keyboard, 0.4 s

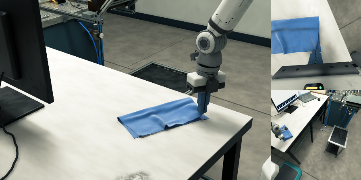R 191 581 973, -7 100 -3, 92 7 39, 2. Camera 616, -2 46 89, 100 3 0

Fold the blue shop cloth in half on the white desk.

> d9 r4 w3 l2 z30
